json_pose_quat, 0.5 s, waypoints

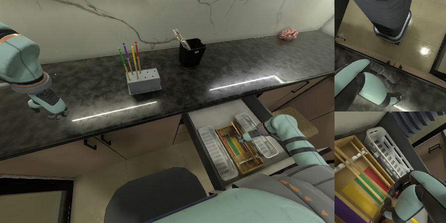R 234 -525 76, 11 -16 -98, 2 99 -16, 0, tips 15 30 90, 16 46 91, 5 37 58. L 430 267 378, 22 74 -63, 24 59 77, 21, tips 13 -23 104, 17 -56 106, 3 -56 105. Base. Camera 161 -24 683, 51 -19 -84, -28 -96 5
{"right": {"position": [0.234, -0.525, 0.076], "rotation": [0.057, 0.006, 0.995, -0.080], "gripper": 0.000, "thumb": [0.015, 0.030, 0.090], "index": [0.016, 0.046, 0.091], "middle": [0.005, 0.037, 0.058]}, "left": {"position": [0.430, 0.267, 0.378], "rotation": [0.048, 0.160, 0.889, 0.426], "gripper": 0.021, "thumb": [0.013, -0.023, 0.104], "index": [0.017, -0.056, 0.106], "middle": [0.003, -0.056, 0.105]}, "base": [0.000, 0.000, 0.000]}

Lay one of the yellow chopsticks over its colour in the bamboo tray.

{"right": {"position": [0.224, -0.546, 0.051], "rotation": [0.035, 0.009, 0.996, -0.086], "thumb": [0.015, 0.032, 0.090], "index": [0.016, 0.044, 0.090], "middle": [0.005, 0.037, 0.057]}, "left": {"position": [0.430, 0.268, 0.378]}}
